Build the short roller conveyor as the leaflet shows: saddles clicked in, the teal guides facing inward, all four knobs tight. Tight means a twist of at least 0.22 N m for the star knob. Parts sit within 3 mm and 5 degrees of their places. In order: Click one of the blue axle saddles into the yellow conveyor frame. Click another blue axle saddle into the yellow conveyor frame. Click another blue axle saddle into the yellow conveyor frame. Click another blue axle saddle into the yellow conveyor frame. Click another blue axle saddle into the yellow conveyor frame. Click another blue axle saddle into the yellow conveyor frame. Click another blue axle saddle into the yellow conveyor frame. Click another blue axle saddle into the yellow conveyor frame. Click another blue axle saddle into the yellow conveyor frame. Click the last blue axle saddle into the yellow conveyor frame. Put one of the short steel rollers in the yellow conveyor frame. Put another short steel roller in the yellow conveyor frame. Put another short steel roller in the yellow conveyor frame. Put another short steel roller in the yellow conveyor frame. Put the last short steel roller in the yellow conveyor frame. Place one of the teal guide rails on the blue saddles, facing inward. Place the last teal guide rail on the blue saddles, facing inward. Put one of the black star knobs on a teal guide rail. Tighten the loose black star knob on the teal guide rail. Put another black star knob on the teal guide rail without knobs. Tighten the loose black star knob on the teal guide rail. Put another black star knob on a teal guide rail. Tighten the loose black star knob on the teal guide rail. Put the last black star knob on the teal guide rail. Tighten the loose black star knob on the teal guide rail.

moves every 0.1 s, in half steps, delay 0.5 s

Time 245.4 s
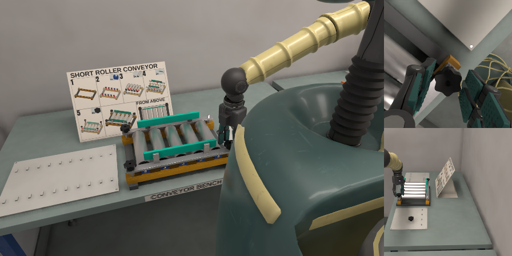C535 R533641432500600500579500438048e641538456

R499498498500394500500
R500500500500396500500e506518504
R500500500500396500500
R500500500500400500500e506516504
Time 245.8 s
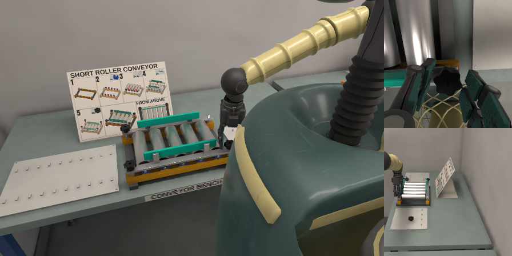C535 R533642432500600500599500512048e642542458

R498500501500410500460
R498500501500444500460
R500500500500480500460
R500500500500498500490
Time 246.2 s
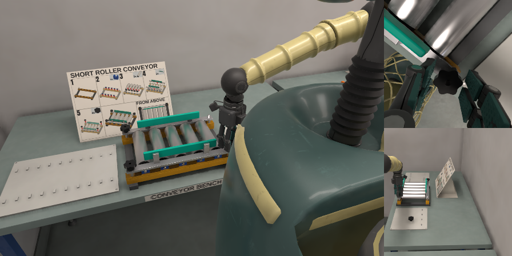C535 R533641432500600500561500579048e643546458

R500500500500504500490
R500500500500534500490e502502499
R500500500500570500490
R500500500500594500490e499492498
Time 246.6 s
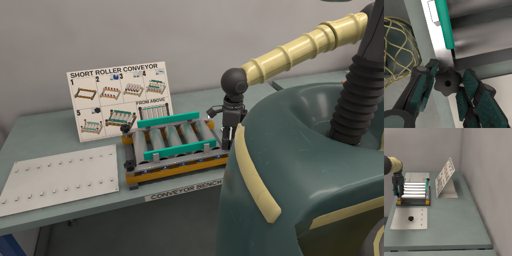C535 R532641432500600500522500598038e644547459

R500500500500602500500
R500500500500604500500e499486496
R501500497500604500500
R499500498500604500500e497484497
